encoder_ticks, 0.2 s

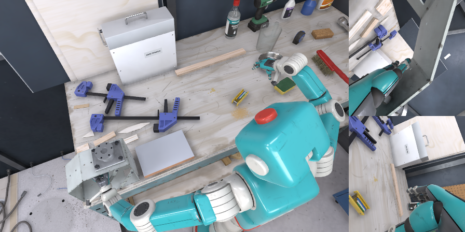R joints 59 58 -30 96 64 -77 -7, 412 -259 1341, 23 -17 -96, 89 43 14, 63, tips 10 -8 81, 14 69 82, 3 70 83, -8 70 80, -19 69 68. L joints 23 70 -63 45 -102 -73 39, 318 494 1294, 42 21 88, -91 11 41, 32, tips 45 -58 57, 23 -95 63, 4 -104 64, -15 -97 61, -32 -82 54. Torso joints 655. Camera -54 274 2014, 52 -16 -84, -37 -93 -6
2721,2711,1706,3145,2771,1171,1968,63,10,-8,81,14,69,82,3,70,83,-8,70,80,-19,69,68,2308,2849,1336,2563,888,1219,2489,32,45,-58,57,23,-95,63,4,-104,64,-15,-97,61,-32,-82,54,655

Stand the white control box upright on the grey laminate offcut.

2721,2711,1706,3146,2771,1171,1968,63,10,-8,81,14,69,82,3,70,83,-8,70,80,-19,69,68,2355,2810,1332,2509,851,1241,2507,32,46,-58,57,23,-96,61,4,-104,64,-15,-97,61,-32,-82,54,655
